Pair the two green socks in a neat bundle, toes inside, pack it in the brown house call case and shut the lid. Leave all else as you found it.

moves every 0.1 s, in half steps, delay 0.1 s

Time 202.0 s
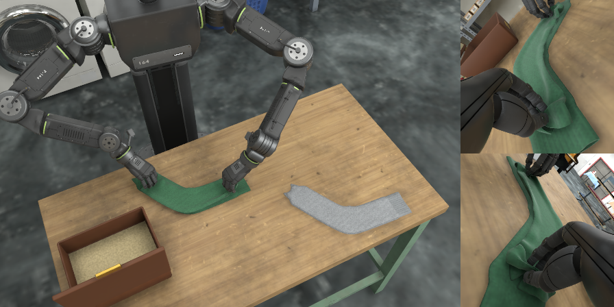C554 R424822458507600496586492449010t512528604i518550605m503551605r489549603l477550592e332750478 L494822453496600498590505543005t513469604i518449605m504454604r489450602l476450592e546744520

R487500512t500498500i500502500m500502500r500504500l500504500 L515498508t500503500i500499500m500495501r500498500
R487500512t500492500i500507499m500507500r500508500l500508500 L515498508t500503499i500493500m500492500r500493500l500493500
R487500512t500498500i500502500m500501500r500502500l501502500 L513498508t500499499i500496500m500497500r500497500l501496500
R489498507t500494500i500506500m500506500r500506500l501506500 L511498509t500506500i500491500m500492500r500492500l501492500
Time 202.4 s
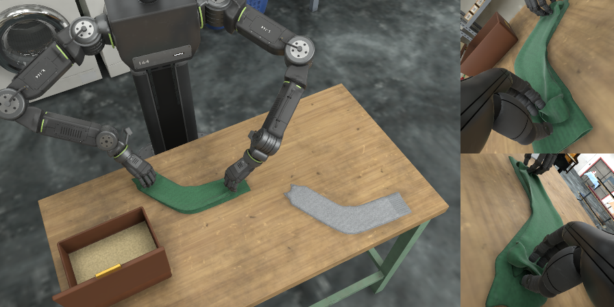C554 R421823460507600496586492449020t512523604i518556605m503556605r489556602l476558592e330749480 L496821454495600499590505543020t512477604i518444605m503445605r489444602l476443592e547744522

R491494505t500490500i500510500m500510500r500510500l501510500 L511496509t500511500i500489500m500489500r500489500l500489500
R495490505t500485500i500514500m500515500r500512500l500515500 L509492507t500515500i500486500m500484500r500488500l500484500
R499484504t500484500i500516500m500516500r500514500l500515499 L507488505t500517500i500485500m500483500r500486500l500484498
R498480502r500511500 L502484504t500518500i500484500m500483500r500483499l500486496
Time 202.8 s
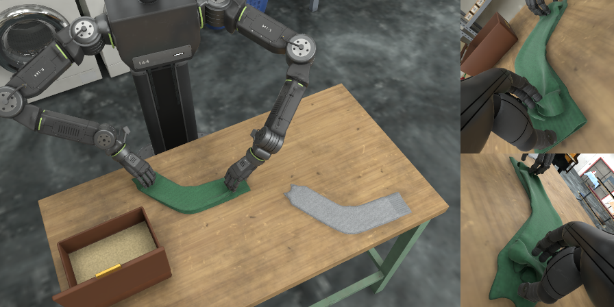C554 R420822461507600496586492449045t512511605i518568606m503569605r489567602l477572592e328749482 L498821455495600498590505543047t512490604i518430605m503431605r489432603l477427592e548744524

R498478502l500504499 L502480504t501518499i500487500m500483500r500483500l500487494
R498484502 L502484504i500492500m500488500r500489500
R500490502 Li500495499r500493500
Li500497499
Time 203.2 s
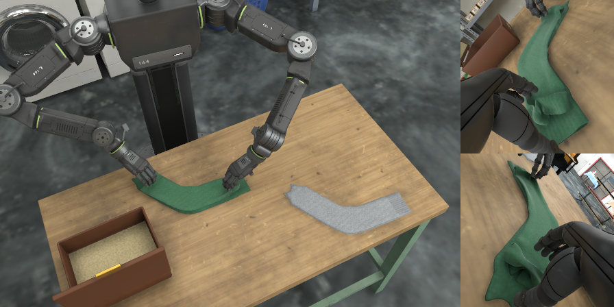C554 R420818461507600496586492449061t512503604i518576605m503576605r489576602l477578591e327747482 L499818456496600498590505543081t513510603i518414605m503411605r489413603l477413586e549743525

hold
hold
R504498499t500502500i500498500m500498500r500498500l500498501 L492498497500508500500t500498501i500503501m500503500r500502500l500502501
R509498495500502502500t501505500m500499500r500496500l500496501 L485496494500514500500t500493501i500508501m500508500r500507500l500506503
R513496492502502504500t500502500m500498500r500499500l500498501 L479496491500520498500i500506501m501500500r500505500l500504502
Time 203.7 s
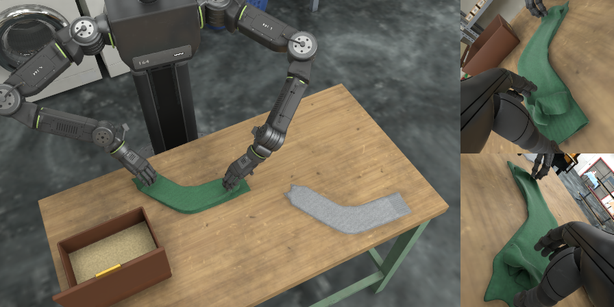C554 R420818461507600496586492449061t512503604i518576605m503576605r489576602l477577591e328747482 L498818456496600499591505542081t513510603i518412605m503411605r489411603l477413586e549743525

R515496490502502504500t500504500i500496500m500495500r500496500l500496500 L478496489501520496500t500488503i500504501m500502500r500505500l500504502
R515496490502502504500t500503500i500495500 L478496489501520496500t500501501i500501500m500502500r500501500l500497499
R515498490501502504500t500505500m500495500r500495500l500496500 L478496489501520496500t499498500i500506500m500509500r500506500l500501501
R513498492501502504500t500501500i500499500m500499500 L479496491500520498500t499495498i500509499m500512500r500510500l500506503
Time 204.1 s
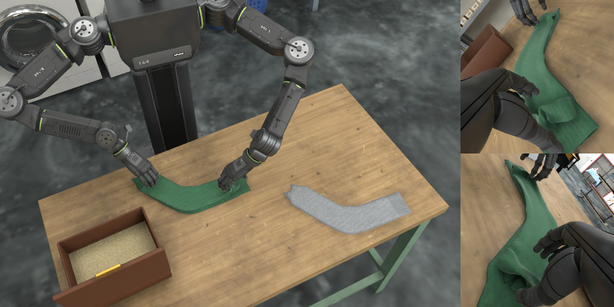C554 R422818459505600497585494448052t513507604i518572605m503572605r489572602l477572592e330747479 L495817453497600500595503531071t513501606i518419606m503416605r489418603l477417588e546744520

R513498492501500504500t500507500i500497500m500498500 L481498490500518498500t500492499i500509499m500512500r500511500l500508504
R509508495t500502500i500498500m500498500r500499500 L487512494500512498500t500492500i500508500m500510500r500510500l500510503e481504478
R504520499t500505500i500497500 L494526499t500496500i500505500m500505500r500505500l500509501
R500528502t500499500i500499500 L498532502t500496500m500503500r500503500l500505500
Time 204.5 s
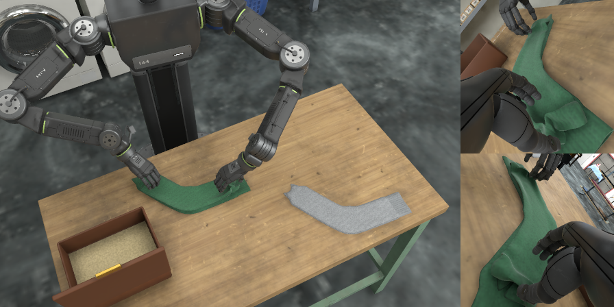C554 R424818457502600498585497448044t513512604i518568605m503569605r489569602l477570592e333748477 L492818451498600500598502520052t513494605i518430605m504430605r489430603l477425592e542745516

R500528502 L498530502l500502500
R500520502 L500520502t500497500
R500512502t500496500i500502500m500502500r500502500l500502500 L500510502t500497500i500503500m500502500r500502500l500502500
R496504502500496500500t500496500i500503500m500503500r500503500l500503500 L502504502500504500500t500498500i500502500m500501500r500501500l500501500
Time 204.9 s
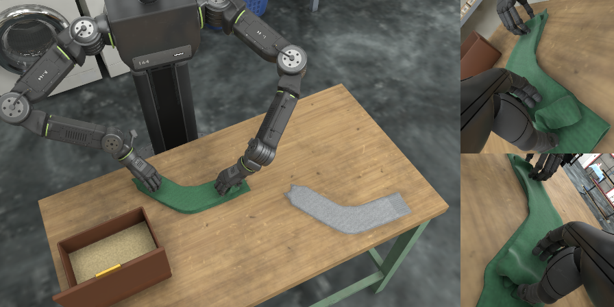C554 R424823457502600498585497448043t513512604i518567605m503568605r489568602l477570592e334750476 L491823451499600501598501520045t513490605i518433605m504432605r489432603l477430592e541747515

R492502503500492500500t500497500m500502500r500502500l500502500 L506500501500508500500t500501500i500498500m500498500r500497500l500498500
R490500503500490500500t500494500i500505500m500505500r500505500l500504499 L508500501500510500500t500506500i500493500m500493500r500493500l500493500
R490500503500488500500t500496500i500502500m500502500r500502500l500502500 L510500501500510500500t500502500i500496500m500497500r500497500l500497500
R490498503500490500500t500490500i500506500m500506500r500506500l501503499 L510500501500510500500t500507500i500493500m500493500r500494499l501497500
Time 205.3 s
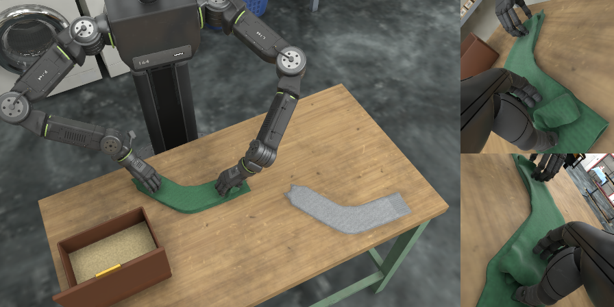C554 R424824457502600498587497451050t513508604i518571606m503571605r489572602l476573592e334750477 L492824451499600501599501516047t513491605i518431605m504430605r489430603l476428592e540748514

R490500503502490500500t500494500i500502500m500502500r500502500l501501500 L510498501500510500500t500503500i500497500m500496500r500497499
R490500503500492502500t500489499i500507500m500507500r500507500l500505498 L510498501500508500500t500508500i500492500m500490499r500492500l500493498
R490500503500492502500t500493499i500504500m500504500r500504500l499505498 L510500501500508500500t500503500i500496500m500494500r500497500l500496499
R490500503500492502500t500490499i500508500m500508500r500508500l500507497 L510500501500506500500t500508500i500493500m500491500r500493500l500493497
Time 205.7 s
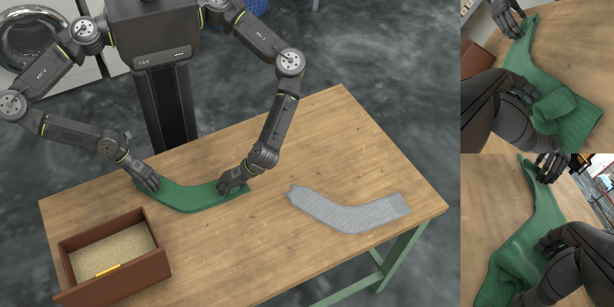C554 R422824458502600499590497456064t513499604i518576606m503576605r489577603l477577591e333748477 L494824451498600501599501510060t512497605i518424605m504423605r489424602l477423591e540749514

R490498503500494500500t500497500l500505497 L508500501498506500500i500494500m500495500r500494500l500495498
R494498503500496500500t500500501 L506500501i500496500
R496498502t500503501 L502498502
R498490502 L500488502
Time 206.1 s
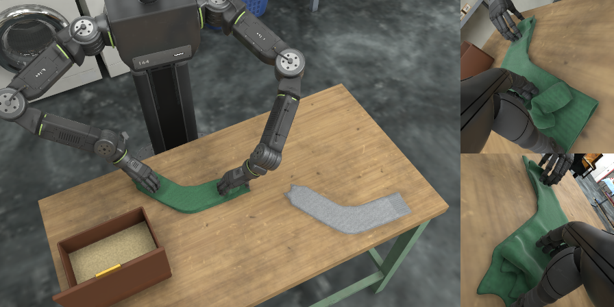C554 R420824458502600499592498460079t513492604i518584606m503584605r489585603l477582589e332746477 L495824451498600500600502507076t512504605i518416606m504416605r489417602l477417588e539750514

R500480502 L500478502m500501500
R500468502e498478496 L500468502t500501500
R500464502 L502464502
R501472504 L500472502
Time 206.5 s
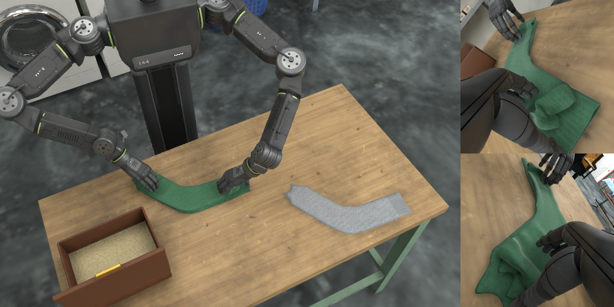C554 R420821458502600499592498460077t512494605i518585606m503584605r489585603l477581589e331745477 L496821451498600500600502507076t512505605i518416606m504416605r489416602l477416588e540748514

hold
hold
hold
R497500506500504498500t500502500i500498500m500498500r500499499l500498501
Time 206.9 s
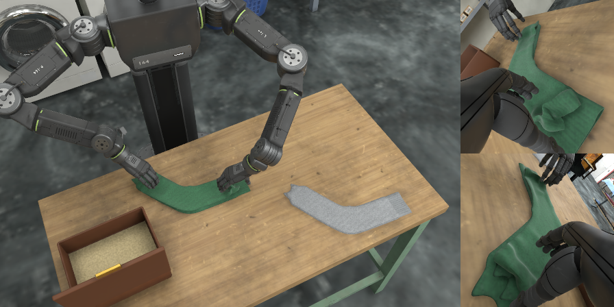C554 R420818458502600499592498460077t512494605i518585606m503584605r489585603l477582589e331742477 L496818451498600500600502507077t512505605i518416606m504416605r489416602l477416588e541746515

R496500513498510496500t500507500i500493500m500493500r500494499l500496502 L500498502
R494502517497514494500t500511500i500489500m500489500r500489500l500495502
R494502519497516494500t500501500i500501500m501500500r500495500l500499501
R494502519497514494500t500506500i500499500m500499500r500495500l500497501
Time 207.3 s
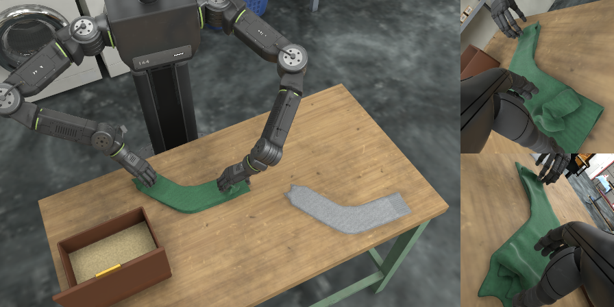C554 R420818460504600498589496455060t513503605i518576606m503576605r489577602l477577591e329744479 L496818451498600500600502507077t512505605i518416606m504416605r489416602l477416588e541746515

R494504517498514496500t500502500i500497500m500495500r500496500l500496501
R496514513498510496500t500508499i500491499m500488499r500495500l500495501
R497524506t500508500i500491500m500493500r500495500l499497500
R499530504t500503500i500497500m500495500r500495500l499500499
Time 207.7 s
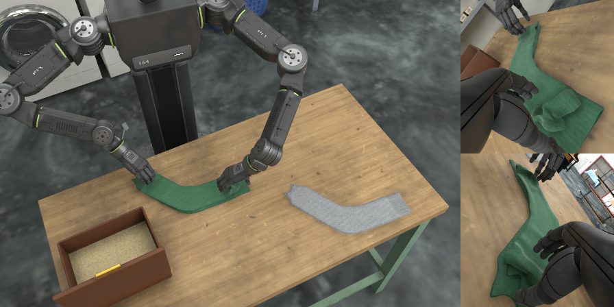C554 R419819462506600496585493448050t513508605i518571606m503569605r489572602l478570593e327746482 L496817451498600500600502507077t512505605i518416606m504416605r489416602l477416588e541746515

R500528502t500499500m500500501r500496500l499501498
R502520502t500505499i500497499m500498499l499500498
R502512502t500501500i500499500m500497500r500498500l500503499
R504504499t500504500i500495500m500495500r500495500l500500499
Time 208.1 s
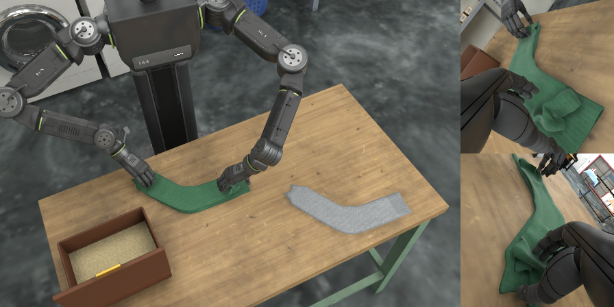C554 R419824462506600496585492448043t513512604i518568605m503567605r489567602l477568592e328749482 L496818450498600500600502507077t512505605i518416606m504416605r489416602l477416588e541746515

R506502499498500498500t500505500i500495500m500495500r500495500l500495500
R508502497498500496500i500495500m500495500r500495500l500490500e501516506
R510504497497500494500t500507500i500493500m500495500r500495500l500495500e496526515
R510504497497500492500t500511500m500495500r500495500l500496500e495532521
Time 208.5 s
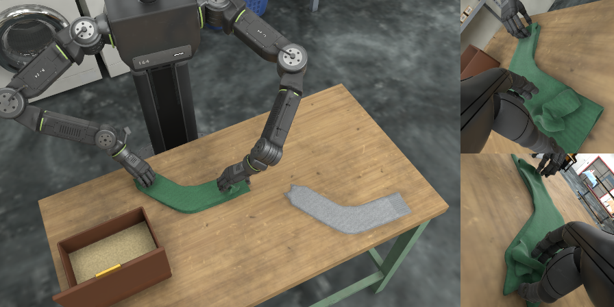C554 R420824461507600495585491448035t512514605i518563605m503561605r489561602l477563592e329750482 L496817451498600500600502507077t512505605i518416606m504416605r489416602l477416588e541746515

R508504497495500493500t501512500i500494500m500495500r500495500l500496500e495530521
R507504495t501511500i500494500m500495500r500495500l500496500e498524514
R507504495498500496500t501506500i500494500m500495500r500495500l500493500
R506502497t500505500i500494500m500495500r500495500
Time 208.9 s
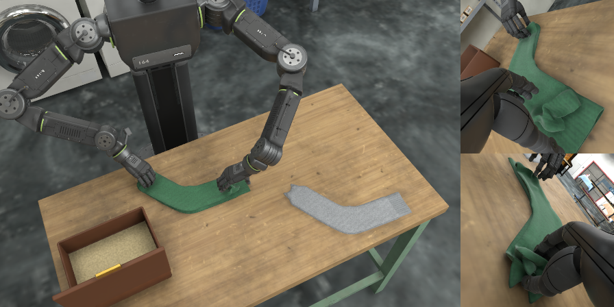C554 R421824461511599494585488448018t512524605i518555606m503555605r489555602l477558592e328754485 L496817451498600500600502507077t512505605i518416606m504416605r489416602l477416588e541746515

R504502499t500505500i500493500m500495500r500495500l500494500
Rt500504499i500497499m500499500r500494500l500493500
Rt501510497i500494498m500497499r500493500l500493500
Rt501515495i499492497m500496498r500494500l500494500
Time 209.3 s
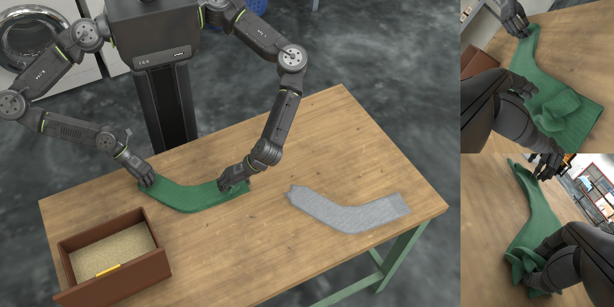C554 R422824460511599493585487448009t513529605i518550605m503550605r489548602l476549592e328755485 L496818450498600500600502507077t512505605i518416606m504416605r489416602l477416588e541746515

Rt501515495i499491498m500495499
Ri500492498m500496499
Ri500492497
hold
Rt501510497i499494498r500498500
Rt501509497
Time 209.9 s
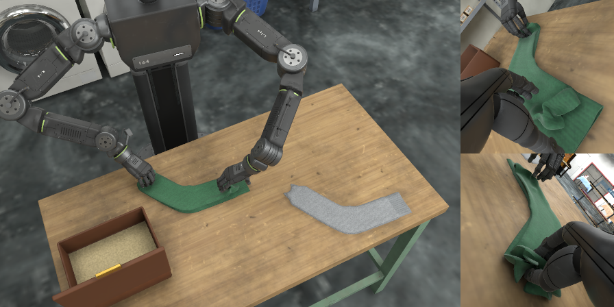C554 R422824460512599493585486448003t513533604i517548605m503549605r489543603l476545592e328755485 L496818451498600500600502507077t512505605i518416606m504416605r489416602l477416588e541746515

Rt501510497
Rt501513495i500492497m500496499l500499500
R500498500i500491497
R500492500500500502500
R502484500502500504500m501496498
R506474497506500511500t501514495
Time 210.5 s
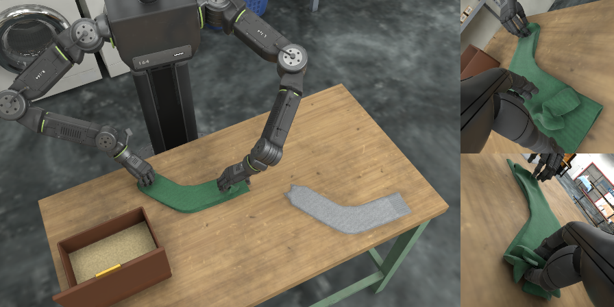C554 R422824460511599493585487448002t513533604i518547606m503548605r489543603l476544592e328755485 L496818450498600500600502507077t512505605i518416606m504416605r489416602l477416588e541746515

R511464494510500517500
R517456492513500523500
R523452491515500524500m500496499
R529454488516500526500t501513495
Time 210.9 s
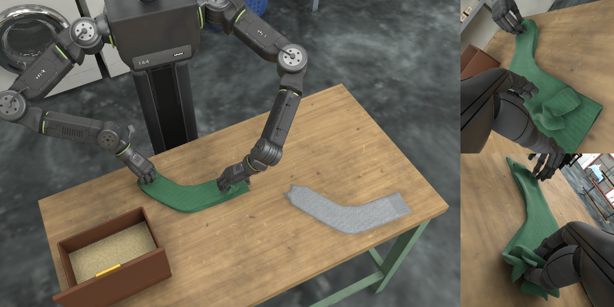C554 R424817459499600501585501448002t513533604i518547606m504548605r489542603l476544592e332752479 L496818450498600500600502507077t512505605i518416606m504416605r489416602l477416588e541746515

R532456484516500526500l501499500
R536464481516500526500t501511496r500499499
R536468481516500526500t500510497i499493498
R538476481516500526500t500509497i499494498m500497499
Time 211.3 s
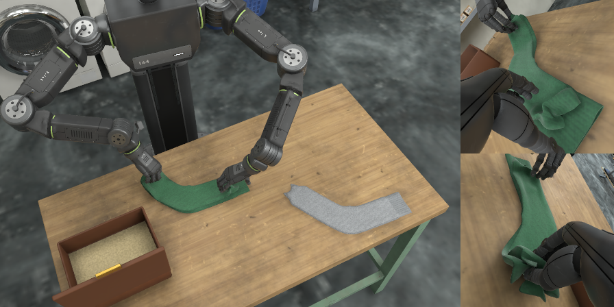C554 R429811456485599509584517448002t513532604i518547606m504548605r489542602l477543592e340750472 L496818450498600500600502507077t512505605i518416606m504416605r489416602l477416588e541746515

R536480481514500526500t500509497
R536486481513498523500t500507498i500495499r500499500e571486460
R530490484511500519500t500505499i500496499e564482467
R521494491t500504499m500498500e544484478
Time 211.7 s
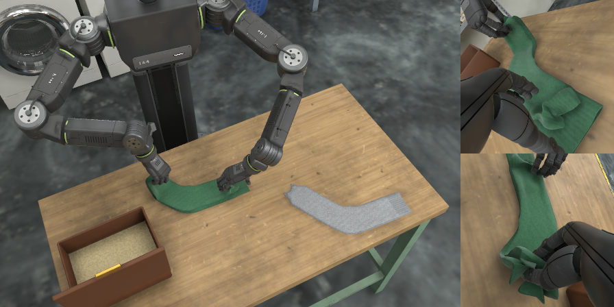C554 R435808453471594518580534451003t513531605i518547606m503547605r489541602l477543592e352748464 L496818450498600500600502507077t512505605i518416606m504416605r489416602l477416588e541746515

R510496497503500506500i500497499l500499500
hold
Rt500504499r500499500
hold
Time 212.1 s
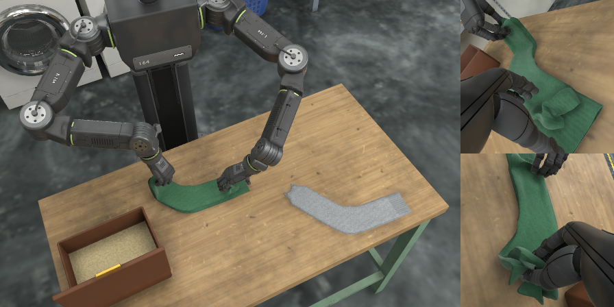C554 R436807452467592520579538452003t513531605i518546606m503547606r489541602l477542592e358745461 L496817451498600500600502507077t512505605i518416606m504416605r489416602l477416588e541746515

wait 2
R509500495503500506500
R521502489506500511500e544490484
R532506484510500517500e568482477
R540512481513500521500e583474475
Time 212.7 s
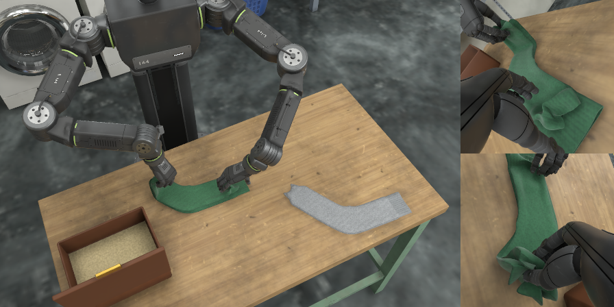C554 R438807450464590522577543453004t513530605i518546606m503547606r489540602l477542592e361745460 L496817451498600500600502507077t512505605i518416606m504416605r489416602l477416588e541746515

R541516476513500523500e596474477
R543520476513500524500e605474482
R541526476513500524500t500504499e608482490
R538532479513500524500e605494498
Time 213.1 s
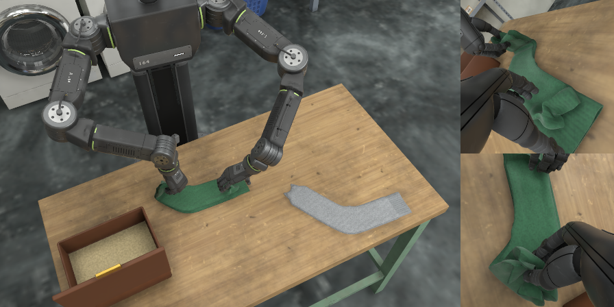C554 R445811446451582530570557457004t513530605i518546606m503547606r489540602l477542592e376741456 L496818450498600500600502507077t512505605i518416606m504416605r489416602l477416588e541746515

R532536482511500521500e594502506
R524538487508500517500e582506510
R515536492506500511500e564510510
R509534495503500510500e552512509
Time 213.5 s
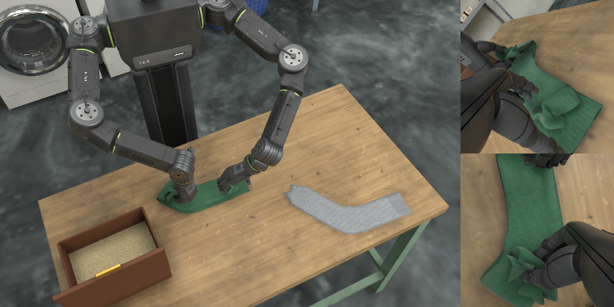C554 R450817443441573536562569462004t513530605i518546606m503546606r489540602l477542592e393740456 L496818450498600500600502507077t512505605i518416606m504416605r489416602l477416588e541746515

R504522498 Le498498496
hold
hold
hold
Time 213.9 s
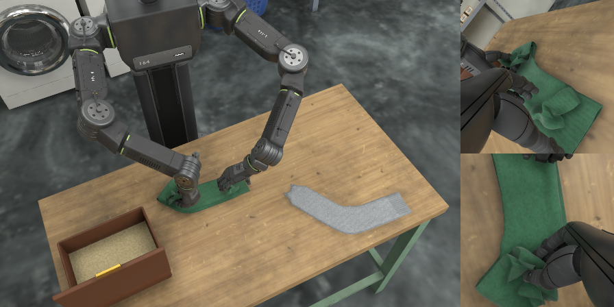C554 R451820443439570537559571463004t513530605i518546606m503546606r489540602l477542592e399741457 L496817450498600500600502507077t512505605i518416606m504416605r489416602l477416588e541746515

hold
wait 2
R496498501
hold
hold
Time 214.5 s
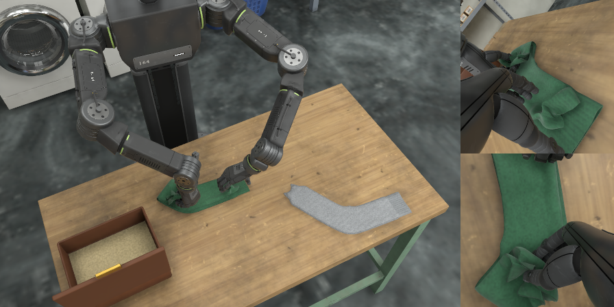C554 R451821442439570537560571463004t513530605i518546606m503546606r489540602l477542592e399741457 L496818451498600500600502507077t512505605i518416606m504416605r489416602l477416588e541746515

hold
L495498505506494497500
L491498509511488493500
R498500502 L488498514515480490500
L486498516515476488500
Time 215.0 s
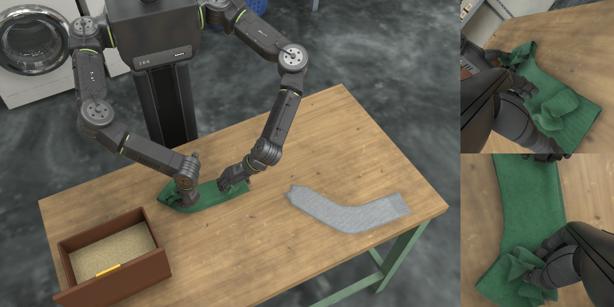C554 R451820442439570537560571463004t513530605i518546606m503546606r489540602l477542592e399741457 L495818451500600503600500510077t512505605i518416606m504416605r489416602l477416588e541745514

R498502502 L486498516515474488500
R498504502 L488498516515472488500
R498504502 L492500513513472488500
R498506502 L492502513509474489500e497478490
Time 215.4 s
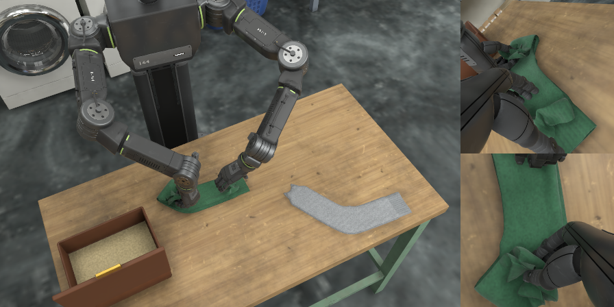C554 R451821442439570537560571463004t513530605i518546606m503546606r489540602l477542592e399741457 L494817454506599512597491524077t512505605i518416606m504416605r489416602l477416588e541742514

R496506502 L493512511505478489500
R496508502 L497520508503482492500
L507518509
L518510512
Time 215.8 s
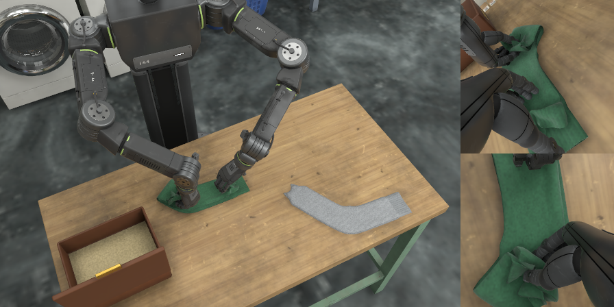C554 R451822443439570537560571463003t513530605i518546606m503546606r489540602l477542592e399742458 L493819456510598518591484537077t512505605i518416606m504416605r489416602l477416588e541738513

L526502515
R498500502 L526498515
L528498514
L526498515
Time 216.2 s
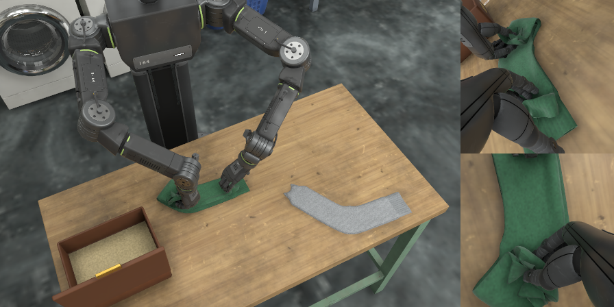C554 R451823443439570537560571463003t513530605i518546606m503546605r489540602l477542592e399742458 L497821458510598518591483539077t512505605i518416606m504416605r489416602l477416588e543739515

L526498515
L526498515
L526498515
L528498514e510494513
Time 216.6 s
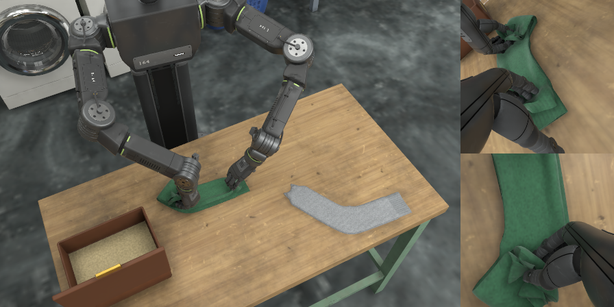C554 R451823443439570537560571463003t513530605i518546606m503546605r489540602l477542592e399742458 L502821460510598518591483539077t512505605i518416606m504416605r489416602l477416588e546739519

L526498515
L526498513
L526498513
L526500515
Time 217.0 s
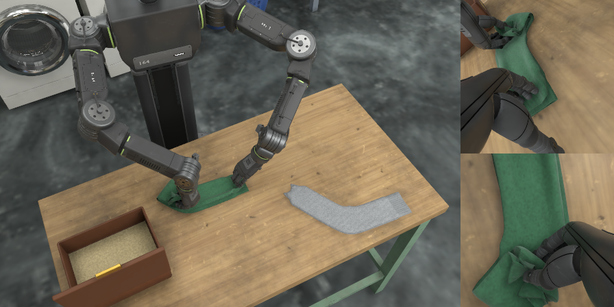C554 R451823443439570537560571463003t513530605i518546606m503546605r489540602l477542592e399742458 L507821462510598518591483539077t512505605i518416605m504416605r489416602l477416588e548738522

L526500515
L524500515
L526498513
L524496513
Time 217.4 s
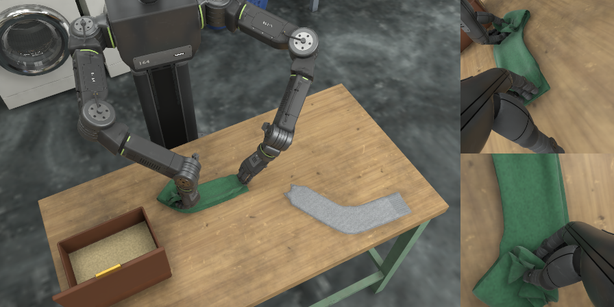C554 R451823443439570537560571463003t513530605i518546606m503546605r489540602l477542592e399742458 L512821465510598518591483539077t512505605i518416605m504416605r489416602l477416588e550738525

L524492513
L520486514
L518476512496500501500
L515468510490500503500
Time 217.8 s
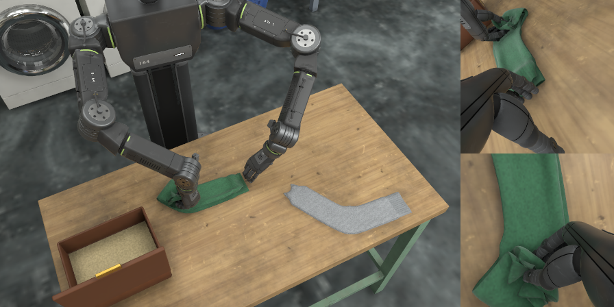C554 R451823443439570537560571463003t513530605i518546606m503546605r489540602l477542592e399742458 L516820467510598518591483539077t512505605i518416605m504416605r489416602l477416588e552738528

Rl500499500 L513462510487500506500
L509462509485502508500
L505472505489502507500
hold
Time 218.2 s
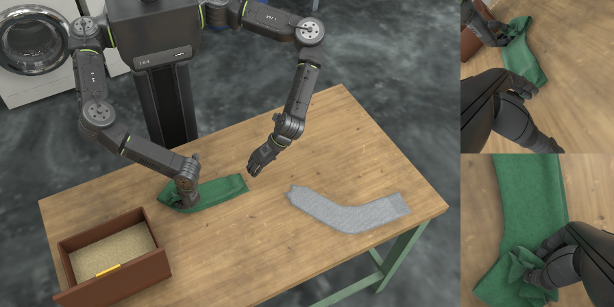C554 R451823443439570537560571463003t513530605i518546606m503546605r489540602l477541592e399742458 L519814468507599511591489540077t512505605i518416605m504416605r489416602l477416588e555736535

hold
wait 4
L496498501
hold
hold
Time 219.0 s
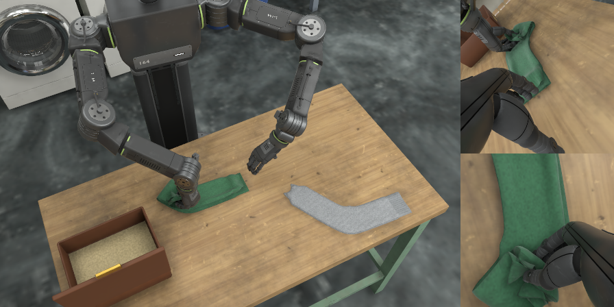C554 R451823443439570536560571463003t513530605i518546606m503546605r489540602l477541592e399742458 L519813468505599509592492539077t512505605i518416605m504416605r489416602l477416588e556736536

hold
R494494503
R491488505t500503499i500499500m500501500r500502500l499503500
R489484506500500498500t499498499i500504500m500505500r500508500l498509500
R489484507499500496500t499501499i500502499m500502499l500507500 L496498502
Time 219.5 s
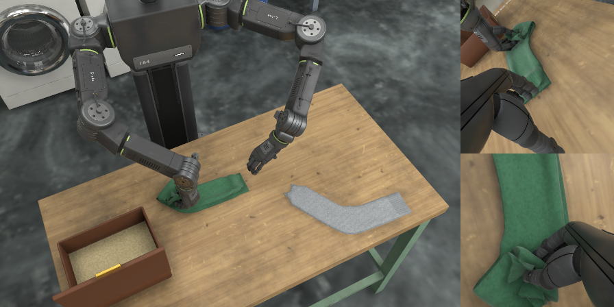C554 R451822443439570536560571463004t513530605i518547606m503547606r489541602l477542592e398741457 L519813468505599509592492539077t512505605i518416605m504416605r489416602l477416588e556736536

R495484505497500494500t500495499i499507499m500506500r500511500l500509500
R500484502497500494500t500498500i500502500m500502500r501505500l500505500
R506484497497500494500t500493500i500507500m500506500r501508500l499509500
R511482493495500491500t500497500i500502500m500503500r500503500l501505500
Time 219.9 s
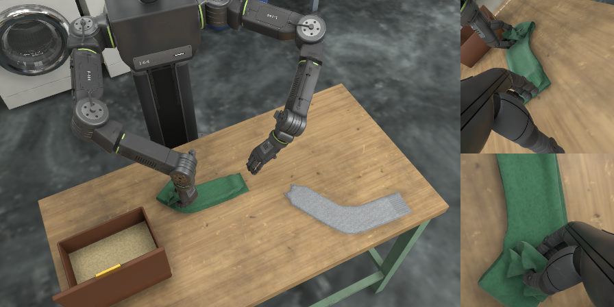C554 R450819443441572535562569462012t513527604i518552605m503552605r489551602l476552592e396740456 L519813468505599509592492539077t512505605i518416605m504416605r489416602l477416588e556736536

R513474492492500487500t500493500i500507500m500507500r500508500l501508500
R511466494490500483500t500489500i500511500m500511500r500511500l500511500
R502456500487500477500t500488500i500512500m500512500r500512500l500511500
R492454503484500474500t500499500i499500500m501500500r500499500l501500499
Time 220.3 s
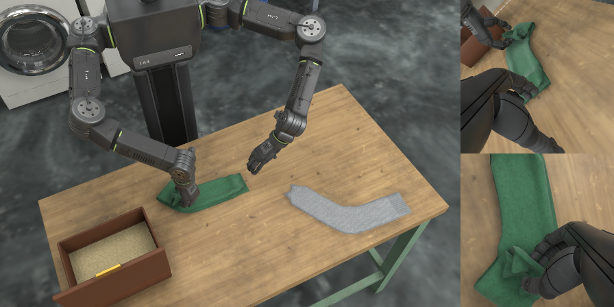C554 R453816442446578532566563459028t513519604i518560605m503560605r490560602l476562592e394737456 L519813468505599509592492539077t512505605i518416605m504416605r489416602l477416588e556736536

R485460508484500474500t500498500i500501500m500501500r500501500l501501499
R477472511484500474500t500498500i500502500m500502500r500502500l500502500
R472478516484500474500t500495500i500505500m500505500r500506500l500505500
R466484519484500470500t500498500i500502500m500502500r500502500l500502500
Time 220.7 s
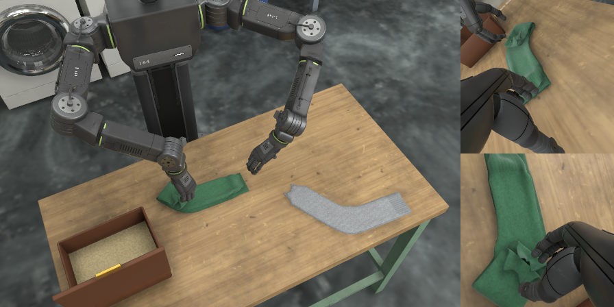C554 R451809442459588524575548454038t512514605i518564605m504565605r490565602l477567592e382732455 L519813468505599509592492539077t512505605i518416605m504416605r489416602l477416588e556736536

R463486523481500466500t500498500i500502500m500502500r500503500l500503500
R459492526479500462500t500498500i500502500m500502500
R457498528479500460500
R457502528479500460500t500498500i500502500m500502500r500501500l500501500
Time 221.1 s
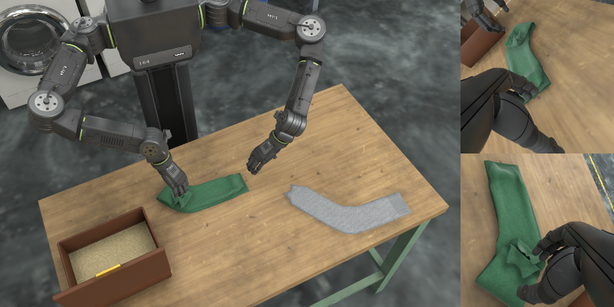C554 R446807445477596513582526449044t512511605i517568605m504568605r490569602l477571592e366731457 L519813468505599509592492539077t512505605i518416605m504416605r489416602l477416588e556736536

R461508525479500462500m500501500
R463512523479500466500r500501500
R467514522482500470500
R470514518487500476500
